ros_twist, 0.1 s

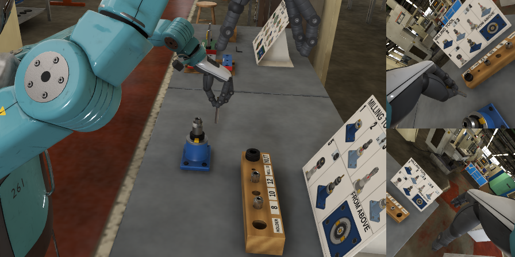R 564 -104 530, 0 0 -100, 100 0 0, 96, tips 15 -12 123, 21 106 124, 4 106 125. L 550 364 222, 5 6 -100, -100 0 -5, 0, tips 14 -41 124, 22 -47 124, 5 -58 126. Base. Camera 450 -661 691, 3 88 -48, 100 -2 3

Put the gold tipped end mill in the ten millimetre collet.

right_twist: {linear: {x: 0.000, y: 0.000, z: 0.000}, angular: {x: 0.00, y: 0.00, z: 0.00}}
right_gripper: {position: 0.096}
right_thumb: {thumb_x: 0.000, thumb_y: 0.000, thumb_z: 0.000}
right_index: {index_x: 0.000, index_y: 0.000, index_z: 0.000}
right_middle: {middle_x: 0.000, middle_y: 0.000, middle_z: 0.000}
left_twist: {linear: {x: -0.076, y: 0.056, z: 0.008}, angular: {x: 0.01, y: -0.05, z: 0.00}}
left_gripper: {position: 0.000}
left_thumb: {thumb_x: 0.000, thumb_y: 0.000, thumb_z: 0.000}
left_index: {index_x: 0.000, index_y: 0.000, index_z: 0.000}
left_middle: {middle_x: 0.000, middle_y: 0.000, middle_z: 0.000}
cmd_vel: {linear: {x: 0.000, y: 0.000}, angular: {z: 0.00}}
